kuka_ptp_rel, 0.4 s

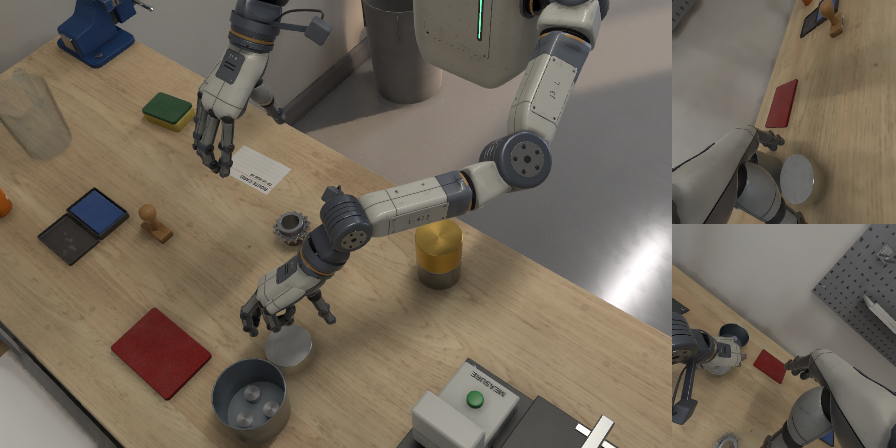R joints 102 23 -74 86 -113 93 -121, 529 -46 311, 0 0 -100, 100 0 0, 96, tips 15 -12 123, 21 106 124, 4 106 125, -13 107 122, -28 104 102. L joints 63 15 -52 56 51 -58 -21, 632 71 71, 18 15 -97, -69 72 -2, 96, tips 15 12 123, 23 -106 124, 6 -106 125, -10 -40 66, -21 -39 60. Torso joints 649. Camera 908 556 995, -39 -47 -79, -65 75 -12

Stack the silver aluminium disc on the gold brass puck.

L: PTP_REL {A1 0.17, A2 -1.53, A3 -1.65, A4 -3.87, A5 0.27, A6 4.76, A7 -9.93}
